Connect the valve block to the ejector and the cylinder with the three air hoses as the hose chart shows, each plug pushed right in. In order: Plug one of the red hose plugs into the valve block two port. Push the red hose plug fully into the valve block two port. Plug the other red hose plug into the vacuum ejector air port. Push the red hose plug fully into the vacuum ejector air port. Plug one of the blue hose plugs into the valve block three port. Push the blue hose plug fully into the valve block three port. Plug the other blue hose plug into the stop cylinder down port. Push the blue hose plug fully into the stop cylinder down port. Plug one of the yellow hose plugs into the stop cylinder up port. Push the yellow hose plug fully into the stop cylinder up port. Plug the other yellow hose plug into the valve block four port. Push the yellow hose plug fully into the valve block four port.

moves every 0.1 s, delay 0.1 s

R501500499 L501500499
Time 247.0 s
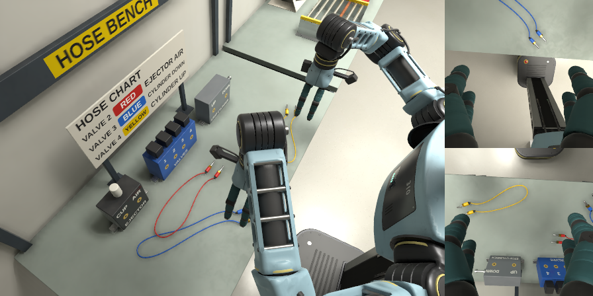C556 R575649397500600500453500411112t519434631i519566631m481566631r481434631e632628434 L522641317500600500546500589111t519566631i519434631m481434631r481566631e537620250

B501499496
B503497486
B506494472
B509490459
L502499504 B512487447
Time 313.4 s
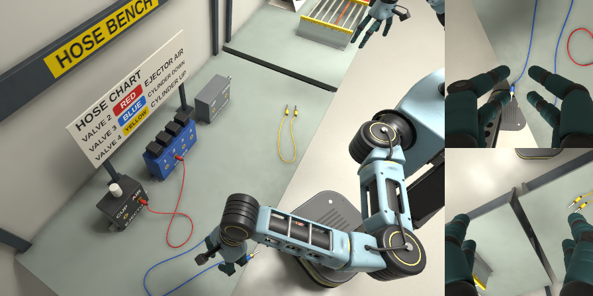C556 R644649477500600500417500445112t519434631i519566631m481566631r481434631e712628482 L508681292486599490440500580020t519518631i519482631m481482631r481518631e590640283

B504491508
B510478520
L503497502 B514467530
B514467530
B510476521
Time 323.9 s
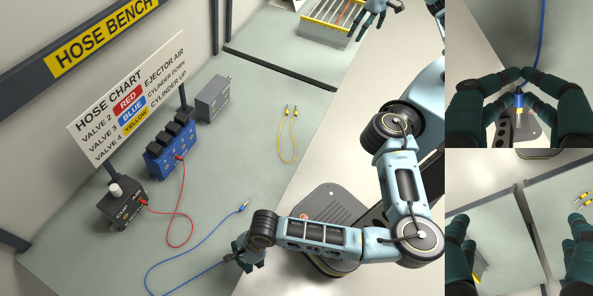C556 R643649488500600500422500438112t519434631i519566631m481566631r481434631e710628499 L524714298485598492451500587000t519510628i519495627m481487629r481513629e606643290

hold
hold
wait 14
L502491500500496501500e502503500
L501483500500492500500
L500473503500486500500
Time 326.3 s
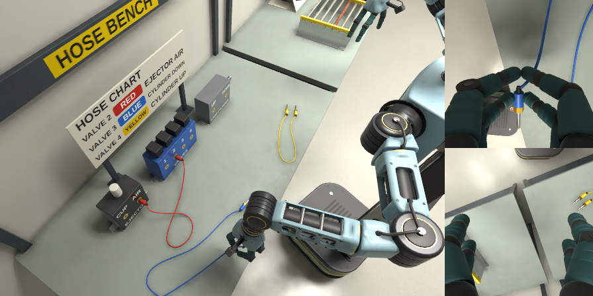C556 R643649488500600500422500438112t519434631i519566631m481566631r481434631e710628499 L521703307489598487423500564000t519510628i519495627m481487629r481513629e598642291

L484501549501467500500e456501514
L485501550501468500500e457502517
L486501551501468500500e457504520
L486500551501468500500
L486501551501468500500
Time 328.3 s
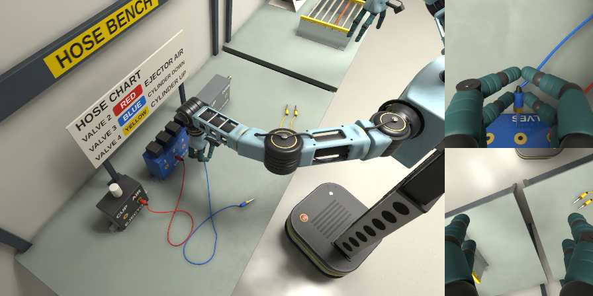C556 R643649488500600500422500438112t519434631i519566631m481566631r481434631e710628499 L491711387513599492448500415000t519510628i519495627m481487629r481512629e546644348

hold
hold
hold
hold
hold
hold
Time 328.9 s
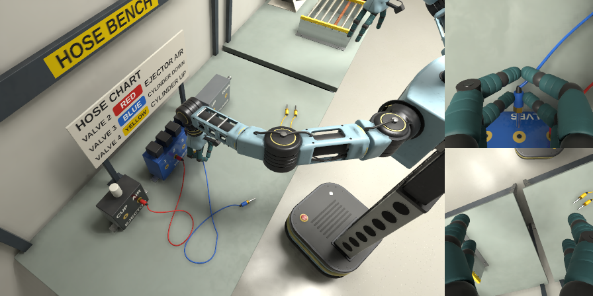C556 R643649488500600500422500438112t519434631i519566631m481566631r481434631e710628499 L491711387512599492448500415000t519510628i519495627m481487629r481512629e546644348

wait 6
L497498502i500501499m500509497r500491497
L494497503t500499499i500502498m500510496r500490496
L492497504i500502499
L493498505
L494499504
L495499504
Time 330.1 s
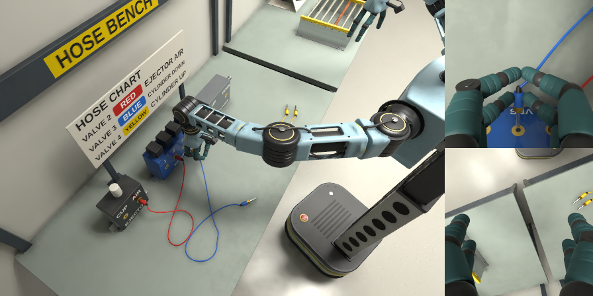C556 R643649488500600500422500438112t519434631i519566631m481566631r481434631e710628499 L487710389513599492448500415000t519509628i519495627m481488629r481512629e545644354

L495499504
L495499504
L497499503
hold
hold
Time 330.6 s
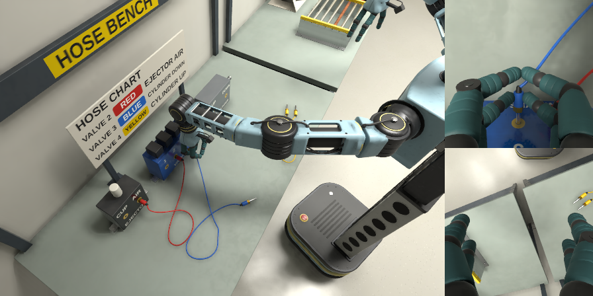C556 R643649488500600500422500438112t519434631i519566631m481566631r481434631e710628499 L485711390513599492448500415000t519509628i519495627m481488629r481512629e545645359

hold
hold
hold
hold
hold
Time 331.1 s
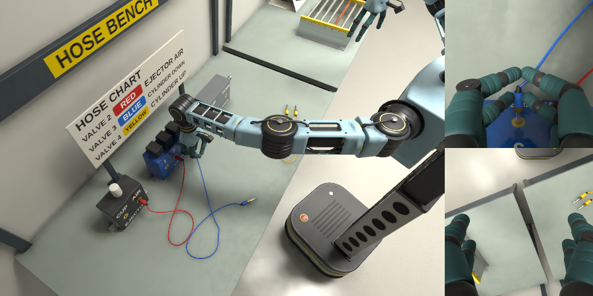C556 R643649488500600500422500438112t519434631i519566631m481566631r481434631e710628499 L485711390512599492448500415000t519509628i519495627m481488629r481512629e545645359

hold
hold
hold
hold
hold
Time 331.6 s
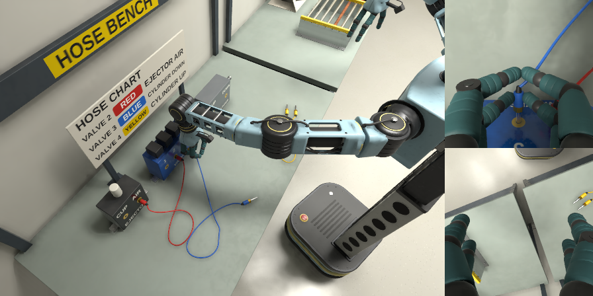C556 R643649488500600500422500438112t519434631i519566631m481566631r481434631e710628499 L485711390512599492448500415000t519509628i519495627m481488629r481512629e545645359

hold
L500498501501500501500
L498498502t500494498i500509496m500518492r500483492
L497498502501500502500t500489494i500516490m500525486r500475486
L497498503501500502500t500489494i500516490m500525486r500475486
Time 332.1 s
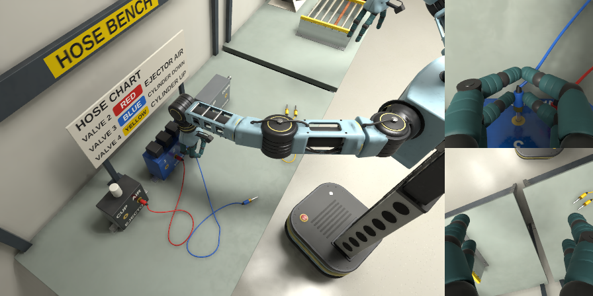C556 R643649488500600500422500438112t519434631i519566631m481566631r481434631e710628499 L484710391512599493448500415000t519508627i519497626m481489629r481512629e545645360

L497498503501500503500
Lt500490495i500514491
Lt500494498i500508495m500518491r500482491
L501499500501500501500t500503502i500496502m500505498r500495498
L502500500502500503500t500508504i500487505m500496502r500504502
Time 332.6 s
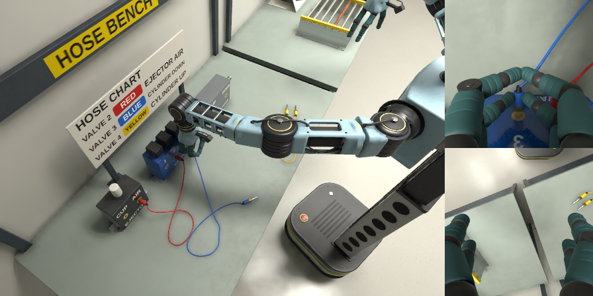C556 R643649488500600500422500438112t519434631i519566631m481566631r481434631e710628499 L483710391509599494448500415000t519509628i519496626m481488629r481512629e545645359

L504501499503500505500t500508503i500487505m500495502r500506502
L505502498504500507500t500506502m500495502
L506502497505500507500r500504501
Lm500499500r500501500
hold
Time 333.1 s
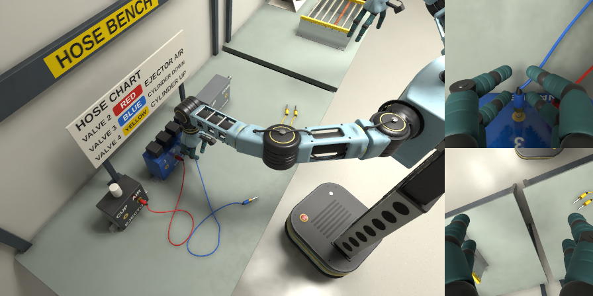C556 R643649488500600500422500438112t519434631i519566631m481566631r481434631e710628499 L484711391500600499448500415016t519516631i519484631m481483632r481517631e546644348

hold
hold
Lt500495500i500505500m500505500r500495500
L501500500
Lt500495500i500505500m500505500r500495500
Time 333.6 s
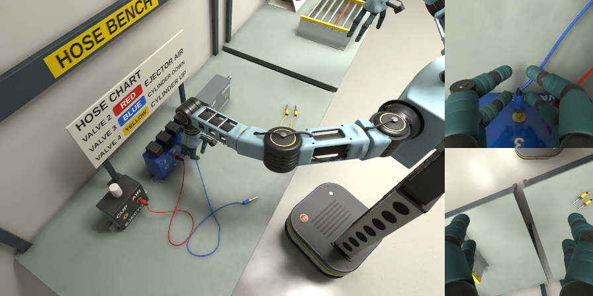C556 R643649488500600500422500438112t519434631i519566631m481566631r481434631e710628499 L484711391501600500448500415010t519513631i519487631m481486631r481514631e546644348

Lt500495500i500505500m500501500r500499500
Lt500495500i500505500
Lt500495500i500505500
Lt500495500i500505500
L501499500t500497499i500505498m500507498r500493498
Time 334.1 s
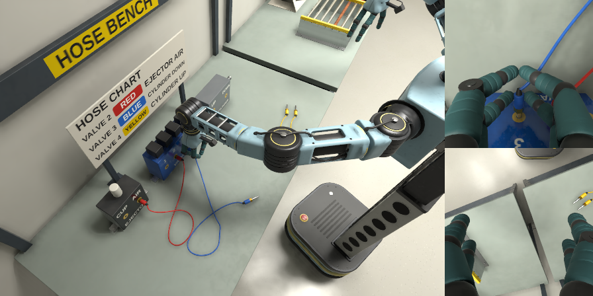C556 R643649488500600500422500438112t519434631i519566631m481566631r481434631e710628499 L484711391501600500448500415000t519507631i519492631m481486632r481514632e546644348

L500499500t500490494i500517491m500520491r500480491
L499499501t500482488i500529480m500533481r500468481
L498499502t500477484i500535472m500539472r500461473
L496499503r500462473
L495499504
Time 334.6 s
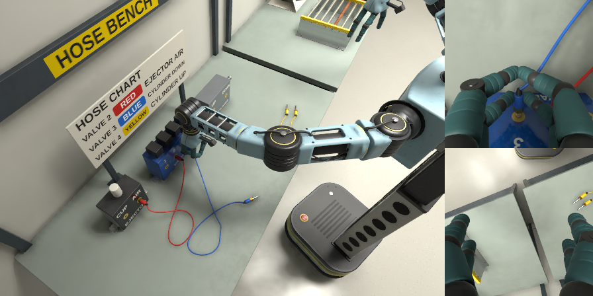C556 R643649488500600500422500438112t519434631i519566631m481566631r481434631e710628499 L483711391501600500448500415000t519504629i519495630m481489631r481512631e546645350

L494499505
L493499505
L492499506
L492499506
L492499506
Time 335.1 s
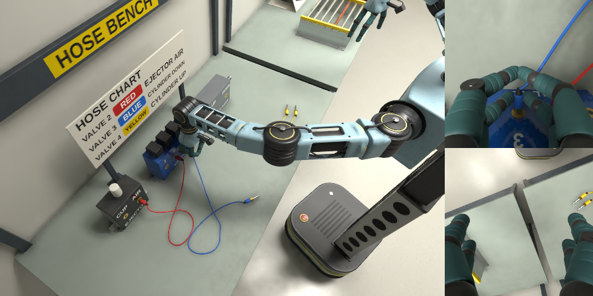C556 R643649488500600500422500438112t519434631i519566631m481566631r481434631e710628499 L481711393501600500448500415000t519504629i519495630m481489631r481512631e545645354

L493499505
hold
L494499504
hold
hold
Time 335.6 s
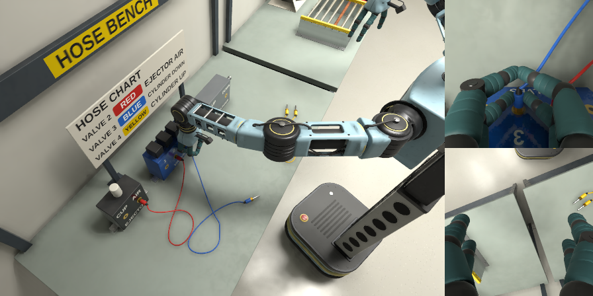C556 R643649488500600500422500438112t519434631i519566631m481566631r481434631e710628499 L480711393502600499448500415000t519504629i519495630m481489631r481512631e545646357

hold
L497499502
L500500501t500479486
L501500500t500486491i500525482m500529481r500471482
L501499500t500502499i500505496m500510495r500490495
L501499500t500513502i500489501m500495500r500505500
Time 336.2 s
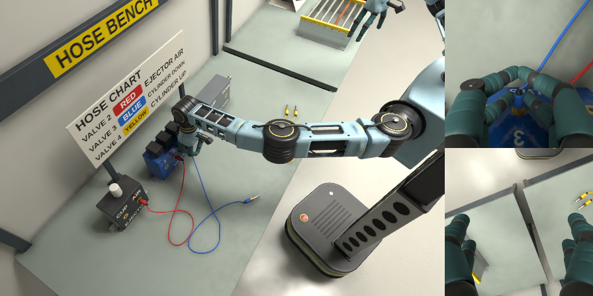C556 R643649488500600500422500438112t519434631i519566631m481566631r481434631e710628499 L481711393501600499448500415000t519505629i519495630m481489631r481512631e545645354

L501498500t500513502i500486501m500493500r500507500
L501496500m500492500r500507500
L503494499i500493501
L507489496m500498500r500501500
L512485493500501501500
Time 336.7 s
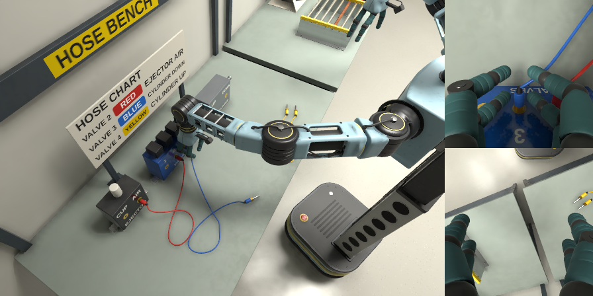C556 R642649488500600500422500438112t519434631i519566631m481566631r481434631e710628499 L481710393501600500448500415019t519518631i519482631m481480631r481520631e545644352

L519479488500503500500m500501500
L526475483500507499500t500507500i500493500m500494500r500506500
L531476477499516498500t500519500i500481500m500482500r500518500
L534480472499526498500t500518500i500481500m500482500r500518500
L535488469498535497500
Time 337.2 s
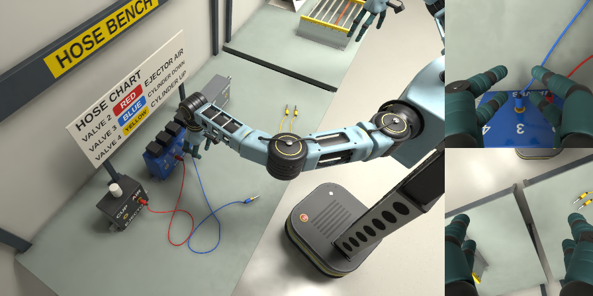C556 R643649488500600500422500438112t519434631i519566631m481566631r481434631e710628499 L490702386500600499438500422042t519530631i519472631m481472631r481528631e549641335

L534493468497539497500
L532496468496541497500
L531497469496541497500
L531497470496541498500
L531497471496541498500
